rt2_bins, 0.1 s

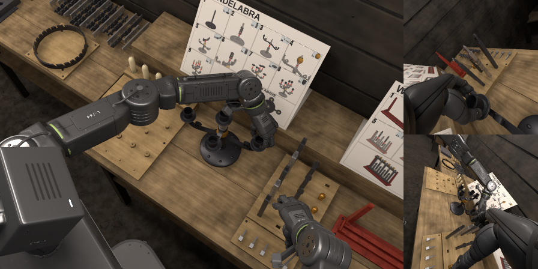R 471 -227 324, 0 0 -100, 44 90 0, 81, tips 13 -10 103, 18 89 104, 3 89 105, -11 90 102, -24 88 86. L 644 20 152, 0 0 -100, -7 100 0, 24, tips 14 -21 104, 21 -57 105, 5 -57 104, -8 -36 47, -18 -35 42. Base. Camera 188 -290 1190, 28 37 -89, 80 -59 1

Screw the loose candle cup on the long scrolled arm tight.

0 128 128 128 128 128 128 0 128 128 128 128 128 128 128 128 128 128 128 128 128 128 128 128 128 128 129 128 158 174 128 129 128 128 127 128 128 128 128 128 128 128 128 128 128 128 128 128
